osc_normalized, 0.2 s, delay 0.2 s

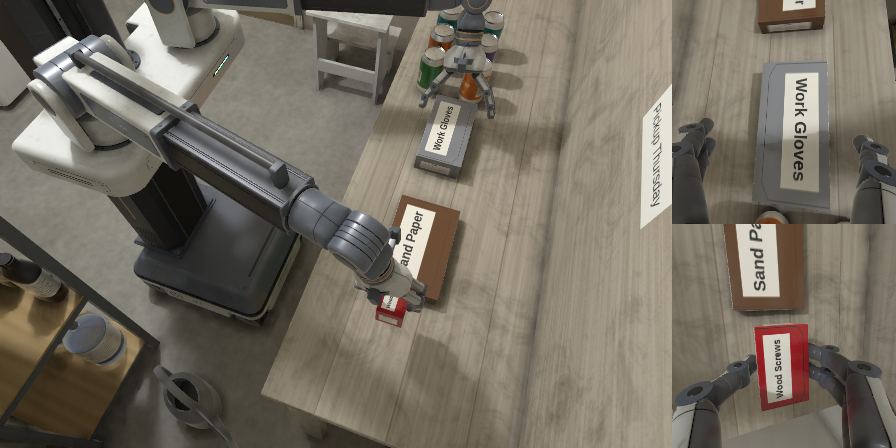R 741 -330 1047, 29 14 -95, 96 0 29, 45, tips 0 -35 145, 12 28 146, -12 27 146. L 745 202 1011, 14 -44 -89, -99 0 -15, 126, tips 0 83 141, 12 -81 142, -12 -82 142. Camera 737 -637 1806, -17 47 -87, 94 34 0

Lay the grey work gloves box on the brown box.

[0.000, 0.001, 0.000, 0.000, 0.000, 0.000, 0.52, 0.000, 0.000, 0.000, 0.000, 0.000, 0.000, 0.000, 0.000, 0.000, -0.013, -0.005, -0.129, 0.000, 0.000, 0.000, -1.00, 0.000, 0.000, 0.000, 0.000, 0.000, 0.000, 0.000, 0.000, 0.000]
